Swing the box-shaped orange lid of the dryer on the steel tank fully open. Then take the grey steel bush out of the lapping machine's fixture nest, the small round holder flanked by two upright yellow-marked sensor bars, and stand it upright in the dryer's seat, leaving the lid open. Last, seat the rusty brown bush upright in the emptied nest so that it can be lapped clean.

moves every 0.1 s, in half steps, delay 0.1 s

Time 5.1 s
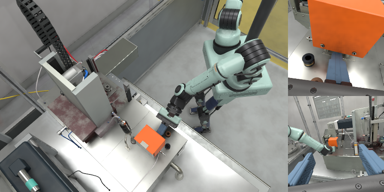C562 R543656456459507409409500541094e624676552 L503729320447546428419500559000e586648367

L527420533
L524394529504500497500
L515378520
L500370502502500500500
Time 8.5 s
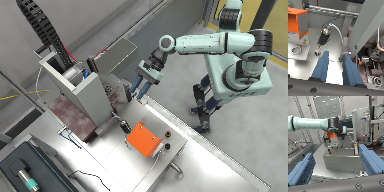C562 R543656456459507409409500541094e624676552 L480689355442557442430501571031e587645374

L410518613504518497500
L410526613504518497504
L414540607504520497500
L417560600504522497503
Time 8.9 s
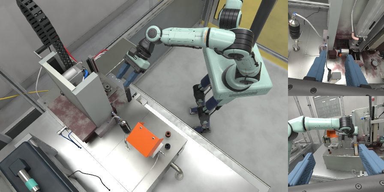C562 R543656456459507409409500541094e624676552 L466691372438559449437501577041e574649381

L427582585504524497500
L435600569502524498500
L450608549502522500500
L462608533500520500500
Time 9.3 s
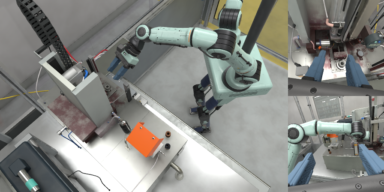C562 R543656456459507409409500541094e624676552 L453704388433562458447500585044e561657387

L476590519500514500500
L485568512500510500500e483516508
L493540507
hold
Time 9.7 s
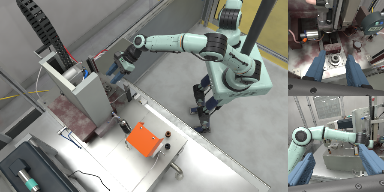C562 R543656456459507409409500541094e624676552 L449717391430562463453500589044e558660388

L498506502500502500500
L500502500
hold
hold
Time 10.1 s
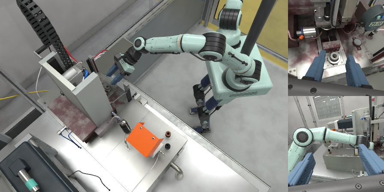C562 R543656456459507409409500541094e624676552 L449719391430561464455500589044e557661388

L489510493
L478522489
L467538482
L461548481
